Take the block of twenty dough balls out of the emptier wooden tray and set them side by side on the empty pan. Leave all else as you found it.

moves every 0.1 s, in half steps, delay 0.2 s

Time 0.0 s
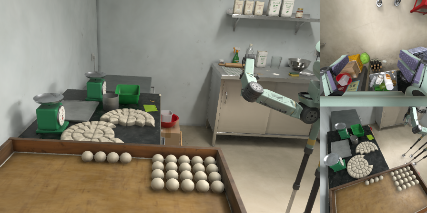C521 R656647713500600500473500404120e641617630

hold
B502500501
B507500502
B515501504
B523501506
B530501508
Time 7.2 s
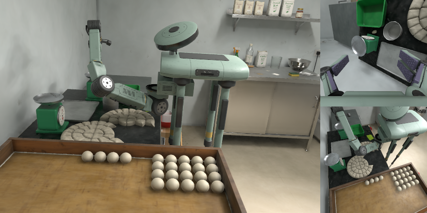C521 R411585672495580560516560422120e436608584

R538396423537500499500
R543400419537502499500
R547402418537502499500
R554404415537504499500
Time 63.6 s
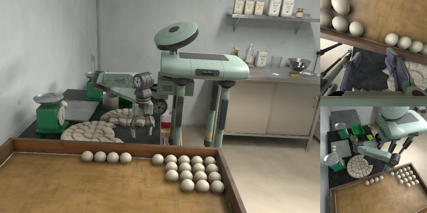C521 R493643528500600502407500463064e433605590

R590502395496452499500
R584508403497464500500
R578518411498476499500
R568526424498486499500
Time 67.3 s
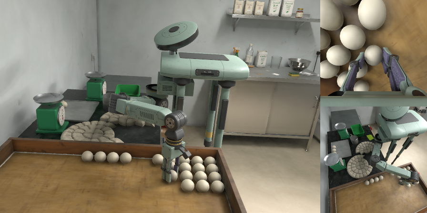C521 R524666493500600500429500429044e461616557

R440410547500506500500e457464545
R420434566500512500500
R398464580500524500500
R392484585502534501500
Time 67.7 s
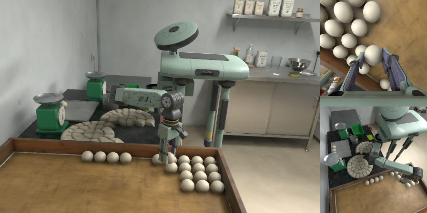C521 R515647500500600500427500431044e453608566

R387494589503546500500
R388498590503552500500
R388500593503556500500
R394502595503556500500
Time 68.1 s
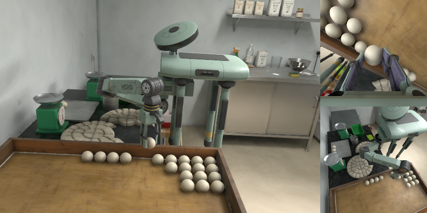C521 R493643518500600499412500453044e434606588

R405502601503554500500e447504629
R413502610502554501500e457506635
R417500615502556501500e468506643
R417500615503556500500e480510645
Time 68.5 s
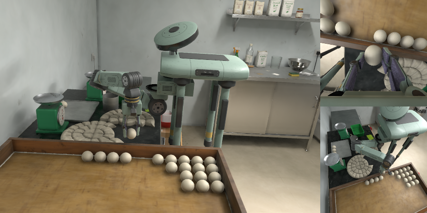C521 R473643538500600499401500489044e423606615

R414502613503556500500
R412502611503556500500
R412500609501556498500
R410498610501556498500
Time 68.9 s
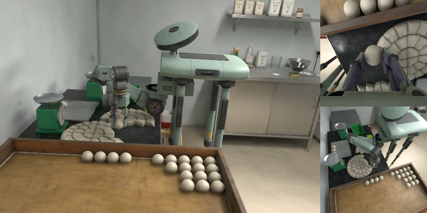C521 R456643562500600499404500529044e422609645

R412498609502556501500e542512630
R414498608502556501500e563494626
R414498608503556500500e568496615
R416498610503554500500
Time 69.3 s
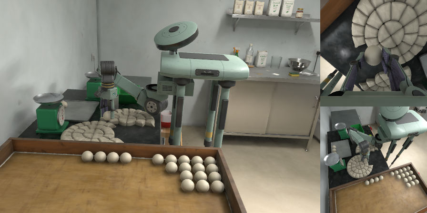C521 R438643585500600499423501564044e431611673

R414500608502554501500e573492585
R412500609502556501500e579482575
R412498609502556501500
R407500608502556501500
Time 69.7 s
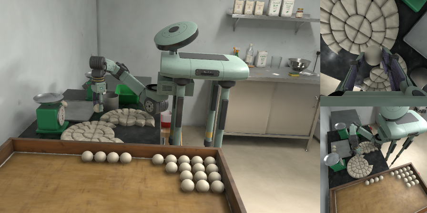C521 R420643607500600499453501588044e446610691

R404502608502556501500
R407502608502556501500
R408502611502556501500
R409504609502554501500
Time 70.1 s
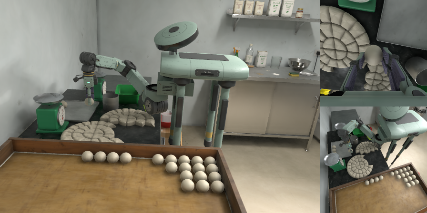C521 R402642630501600500491500600044e454611698

R406506609500556503500
R406506606500556503500
R404504608502556501500
R407500605502554501500
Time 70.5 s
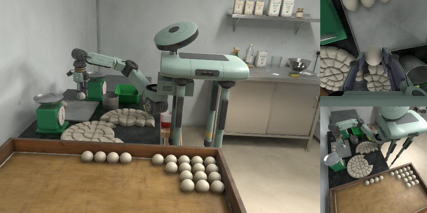C521 R384643652501600499530501595044e455611699

R405504604503548502500
R407512605503540502500
R414528596503528502500
R421540588503518502500
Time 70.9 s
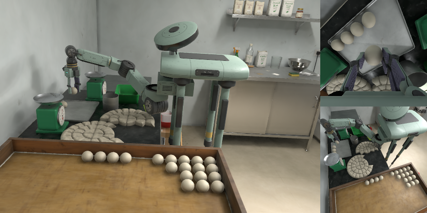C521 R365643674501600499561500579044e446611693

R440550567503508502500
R456552549
R475546526
R487536510
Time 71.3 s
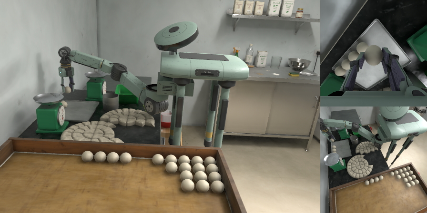C521 R351651691501600499570500571044e436617685

R495520503
hold
hold
hold
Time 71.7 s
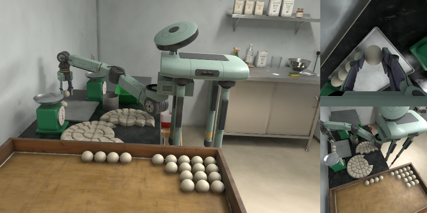C521 R349657693500600500570500571044e436619685

R501528496
R502552494
R501562496
R498550499
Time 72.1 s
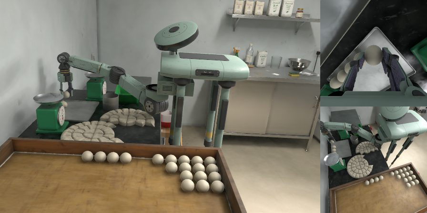C521 R349663692500600500570500572044e437622688

R497536498
R497526498500500500516
R500514497
hold
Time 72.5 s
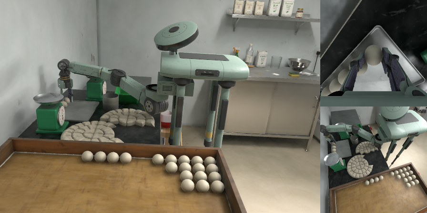C521 R348671692500600500570500572044e437625690

R500500500
hold
hold
hold
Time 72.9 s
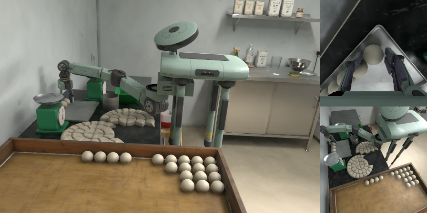C521 R348672692500600500570500572060e438626690

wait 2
R499462502
R501422498
R518390481
R539392460500498500500
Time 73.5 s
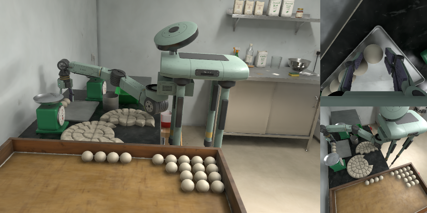C521 R348664692500600500570500571060e437622688

R559410435500492500500
R572438412498484499500
R585468402498472499500e552484544
R596486400498460499500
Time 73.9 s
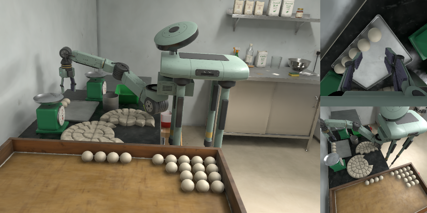C521 R359646679499600500566500575060e445612691

R601498398498450499500
R600502393500444497500
R597502390500442497500
R597500390498442496500
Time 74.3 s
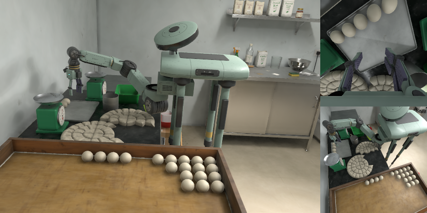C521 R378644658499600501538500592060e454611699

R596498398498444496500
R596500398498442496500
R595500399497444498500
R597500396498444499500e472508483
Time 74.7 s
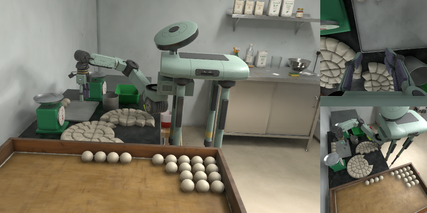C521 R398644636499600501498499600060e456611700

R595500396498442499500e463504473
R596502395500440497500e454498461
R595500399500444497500
R598498399500444497504
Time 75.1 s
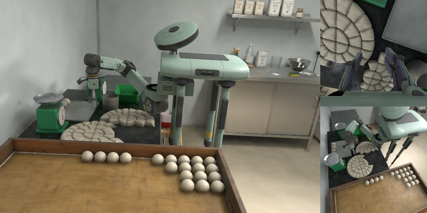C521 R417644615499600501458499591060e449610695

R598498399500444500500
R596500398502442501500
R595500396504442501500
R594498394504442501500
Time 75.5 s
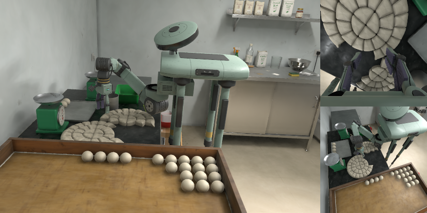C521 R437643594498600502426497568064e439605680

R596500395506442502500e443484356
R599502397507444501500e447494341
R601504398509444502500e472482335
R604500401509444502500e496474334
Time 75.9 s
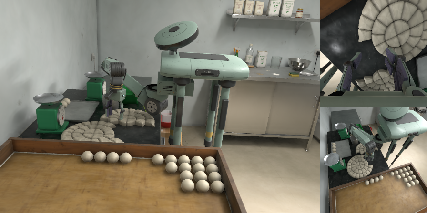C521 R456643573494600506406493532064e428600652

R603498405509444502500e501498328
R600498408510444500500e514506330
R597500409511444499500
R600500406510444497500e550514340
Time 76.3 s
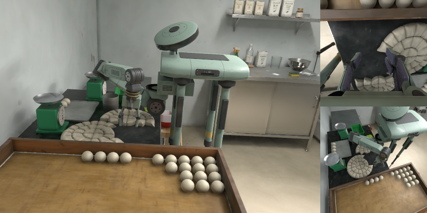C521 R476643552489599511401490492064e428597616

R603500405510444497500e558534339
R607502403509444495500e573534349
R607502403509448495500
R603504408507454495500
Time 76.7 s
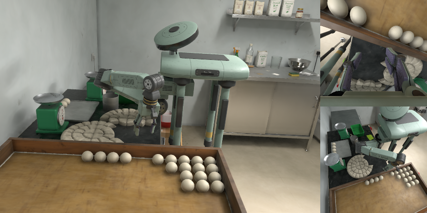C521 R497643533486598515412495453064e440601583

R600512408504462495500e599508410
R592520412501474496500e595508428
R575528427500486497500
R557534443
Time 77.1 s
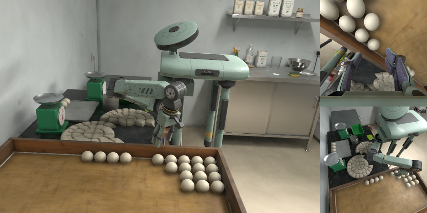C521 R518644514485598516427500431064e461604563

R538534461
R523528477
R509520489
R501514496
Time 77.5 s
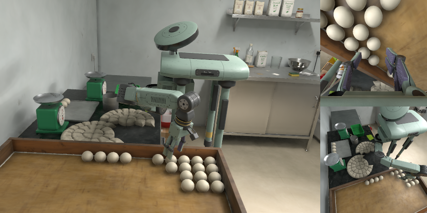C521 R527651505485598516429500429064e470607556

R500508500
hold
hold
hold
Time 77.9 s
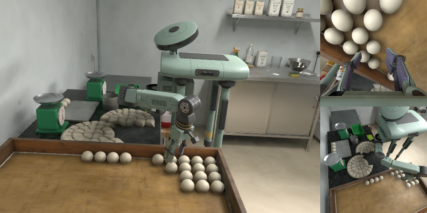C521 R527653505485598515429500430064e470608556

R496530505
R493562509
R489574511
R491562508
R494548508
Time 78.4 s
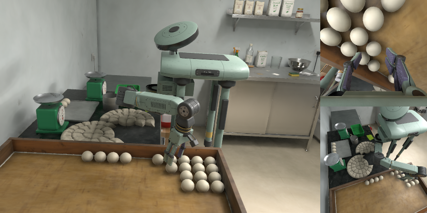C521 R526661506485598515429500429064e466612556

R496534505500500500480
R496518502
hold
hold
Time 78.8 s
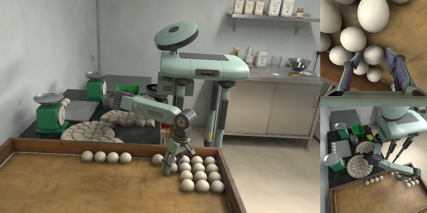C521 R525670508485598515429500430060e464615555

hold
hold
hold
hold
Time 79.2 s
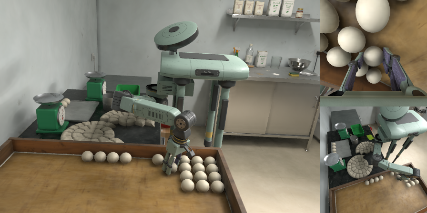C521 R524670508485598515429500430047e464615555

hold
R500500500500500500497
R500500500500500500496
R500500500500500500509
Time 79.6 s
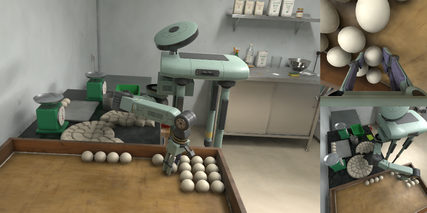C521 R524670508485598515429500430045e464615555

hold
hold
hold
hold
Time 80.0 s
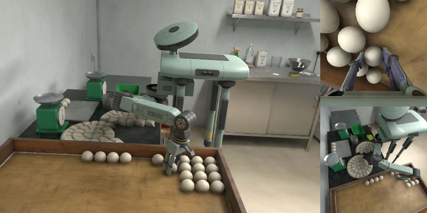C521 R524670508485598515429500430044e464615555

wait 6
R500470500
R498436503
R485404509
R466392517
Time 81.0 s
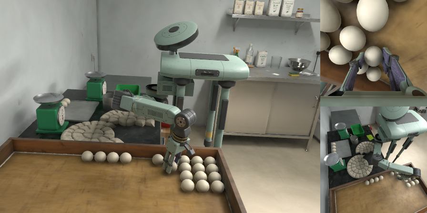C521 R524664508485598515429500430044e464613556

R432406531499506502500
R405434542498516503500
R385464549495532503500
R378482549493544505500
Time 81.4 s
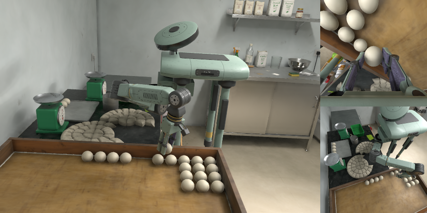C521 R512645514485598514426498433044e457603566

R379496550492552504500
R389502550492556504500
R399504563490558503500
R411502575489556501500e438494614
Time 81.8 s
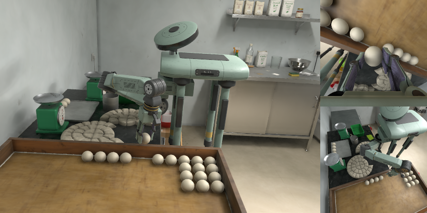C521 R488643524488598513407493463044e440600586

R420500582489554501500e446498620
R425500586490556500500e448516614
R427500585491556498500e449534610
R426500587491556498500e460532619
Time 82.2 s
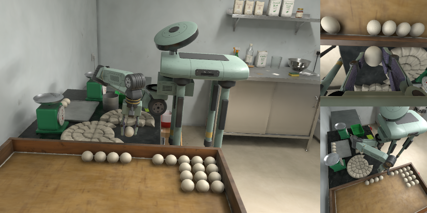C521 R471643541491599508400491503044e428600611

R422500589492556497500
R421496588492556497500
R419496586492558497500
R422498586494558495500e518508632
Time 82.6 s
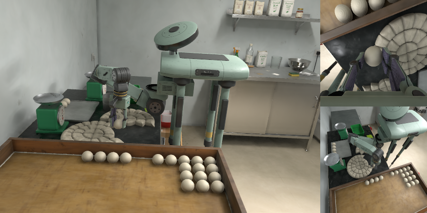C521 R455643559496600504410495542044e422605637

R422500586495556496500e527508624
R421500588497556498500
R419498586500556497500
R422498583500556497500
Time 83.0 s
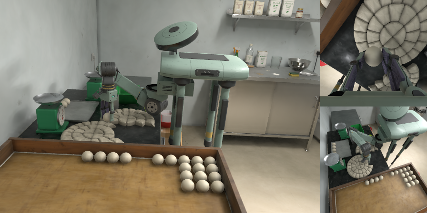C521 R439643578499600500434500575044e427608664

R420500585498556496500
R419502586497556495500
R419502586496556492500
R420502585496556492500
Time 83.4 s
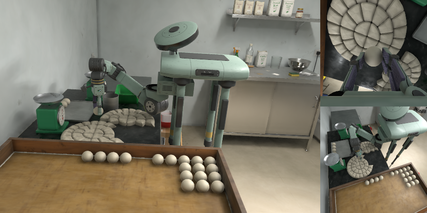C521 R423643596503600497470504595044e436612681

R423500585497556490500
R424500583497554490500
R423500582497554488500e529496528
R423500582497554488500
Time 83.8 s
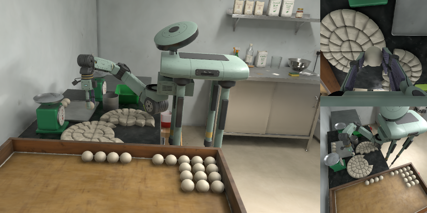C521 R407643614508599492510507599044e444614692

R424498580500554487500
R418500581503556487500
R409504573503552490500
R398512567506546492500
